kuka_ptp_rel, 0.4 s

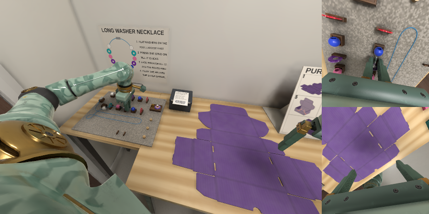R joints 116 39 -94 105 -113 113 -151, 467 -162 175, 0 0 -100, 0 -100 0, 110. L joints 31 75 -22 106 115 -123 -2, 406 484 25, -4 9 -99, -91 -42 0, 13. Torso joints 298. Base. Head 38 42. Camera 148 52 452, 58 46 -67, 62 -79 0

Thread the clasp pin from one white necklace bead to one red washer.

L: PTP_REL {A1 -0.08, A2 0.00, A3 -0.01, A4 0.07, A5 -0.05, A6 0.06, A7 0.07}
L: GRIP(0.2)
